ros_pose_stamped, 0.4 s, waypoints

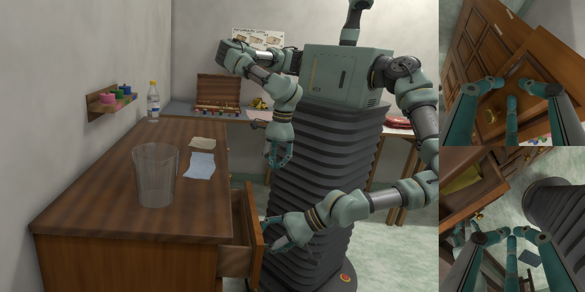R 409 37 210, 0 0 -100, -98 17 0, 6, tips 0 -11 147, 10 5 147, -9 5 147. L 565 154 39, 48 -58 -66, 85 50 18, 31, tips 0 22 146, 21 -12 146, -21 -12 146. Base. Camera 1093 532 565, -62 -70 -35, -77 64 7
right_pose: {position: {x: 0.4093, y: 0.0374, z: 0.2099}, orientation: {x: 0.643, y: -0.766, z: 0.001, w: 0.001}}
right_gripper: {position: 0.0057}
right_thumb: {thumb_x: 0.0000, thumb_y: -0.0109, thumb_z: 0.1468}
right_index: {index_x: 0.0096, index_y: 0.0054, index_z: 0.1467}
right_middle: {middle_x: -0.0093, middle_y: 0.0052, middle_z: 0.1466}
left_pose: {position: {x: 0.5652, y: 0.1542, z: 0.0395}, orientation: {x: 0.484, y: 0.771, z: -0.130, w: 0.393}}
left_gripper: {position: 0.0306}
left_thumb: {thumb_x: 0.0000, thumb_y: 0.0219, thumb_z: 0.1462}
left_index: {index_x: 0.0208, index_y: -0.0118, index_z: 0.1462}
left_middle: {middle_x: -0.0207, middle_y: -0.0122, middle_z: 0.1462}
base: {forward: 0.0000, left: 0.0000, turn_left: 0.000}

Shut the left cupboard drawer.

right_pose: {position: {x: 0.4095, y: 0.0373, z: 0.2090}, orientation: {x: 0.642, y: -0.766, z: 0.001, w: 0.002}}
right_gripper: {position: 0.0059}
right_thumb: {thumb_x: 0.0000, thumb_y: -0.0110, thumb_z: 0.1468}
right_index: {index_x: 0.0097, index_y: 0.0055, index_z: 0.1466}
right_middle: {middle_x: -0.0092, middle_y: 0.0060, middle_z: 0.1472}
left_pose: {position: {x: 0.6300, y: 0.0994, z: 0.0405}, orientation: {x: 0.485, y: 0.770, z: -0.130, w: 0.395}}
left_gripper: {position: 0.0351}
left_thumb: {thumb_x: 0.0000, thumb_y: 0.0281, thumb_z: 0.1482}
left_index: {index_x: 0.0208, index_y: -0.0118, index_z: 0.1461}
left_middle: {middle_x: -0.0214, middle_y: -0.0118, middle_z: 0.1463}
base: {forward: 0.0000, left: 0.0003, turn_left: 0.001}
